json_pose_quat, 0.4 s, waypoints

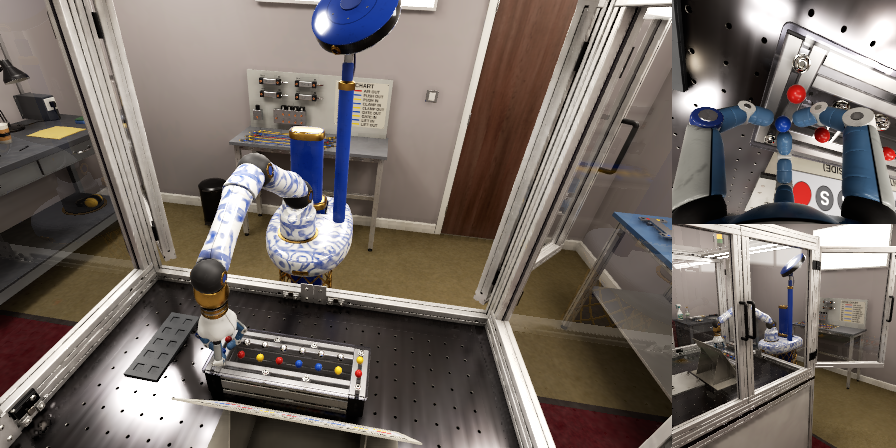R 630 -88 939, 0 0 -100, 24 97 0, 24, tips 0 -21 132, 16 10 132, -16 10 132. Base. Camera 1169 209 1682, -85 -5 -52, -9 100 5
{"arm": {"position": [0.630, -0.088, 0.939], "rotation": [0.000, 0.120, 0.993, -0.002], "gripper": 0.024, "thumb": [0.000, -0.021, 0.132], "index": [0.016, 0.010, 0.132], "middle": [-0.016, 0.010, 0.132]}, "base": [0.000, 0.000, 0.000]}

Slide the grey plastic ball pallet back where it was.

{"arm": {"position": [0.624, -0.096, 0.973], "rotation": [0.001, 0.122, 0.992, -0.002], "gripper": 0.026, "thumb": [0.000, -0.021, 0.133], "index": [0.019, 0.010, 0.133], "middle": [-0.019, 0.010, 0.133]}}
